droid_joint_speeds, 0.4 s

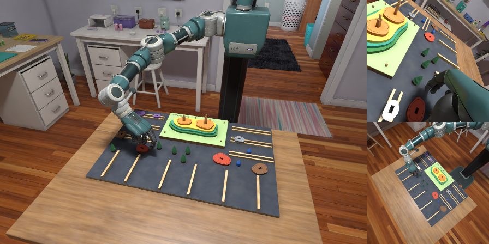R joints 78 40 -89 34 128 -78 -93, 646 -328 52, 0 0 -100, 21 98 0, 68, tips 15 -2 125, 21 81 127, 4 82 125, -10 40 66, -21 39 60. Torso joints 615. Camera 1282 -30 667, -78 -17 -60, -21 98 0

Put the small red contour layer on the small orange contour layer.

[-0.03, -0.01, 0.01, -0.02, 0.00, 0.01, -0.02, 0.32, 0.000, 0.000, 0.000, 0.000, 0.000, 0.000, 0.000, -0.008, 0.000, 0.000, 0.000, 0.000, 0.000, 0.000, 0.000, 0.000]
